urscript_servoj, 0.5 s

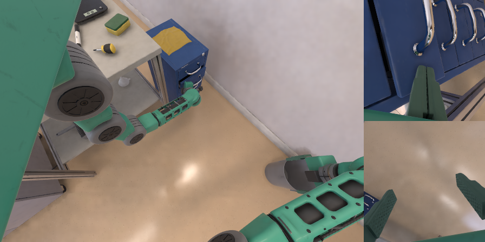R joints -22 66 -6 38 138 122 160, 638 18 297, 0 0 -100, 0 -100 0, 104. L joints 36 -11 9 79 108 71 143, 268 633 38, -11 78 -62, -10 -63 -77, 0. Torso joints 69. Base. Camera 204 55 846, 3 36 -93, 100 -7 0
servoj([-0.3801, 1.1606, -0.1019, 0.6588, 2.4114, 2.1249, 2.7910]) # right
rq_move(0) # right
servoj([0.6240, -0.1847, 0.1568, 1.3714, 1.8766, 1.2367, 2.4875]) # left
rq_move(255) # left
set_torso([0.069])
set_base([0.000, 0.000, 0.0000])

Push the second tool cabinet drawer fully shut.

servoj([-0.3818, 1.1602, -0.1020, 0.6591, 2.4120, 2.1247, 2.7928]) # right
servoj([0.6445, -0.1813, 0.1556, 1.3674, 1.8803, 1.2175, 2.4829]) # left
set_base([0.000, 0.000, 0.0001])
